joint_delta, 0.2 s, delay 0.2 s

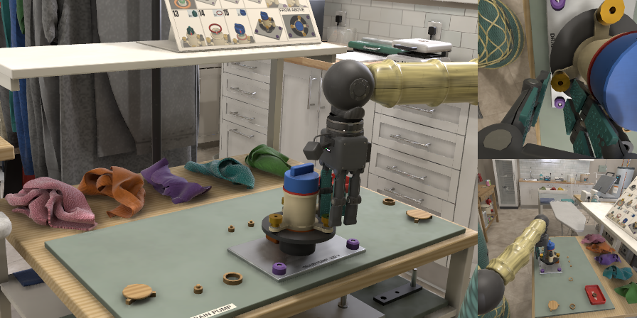R joints 134 60 65 126 -64 -90 -1, 546 -254 107, 0 0 -100, 88 -47 0, 32. Torso joints 405. Camera -43 660 533, 64 -71 -30, -73 -68 3

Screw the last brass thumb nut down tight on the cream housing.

R537486462513511525874482
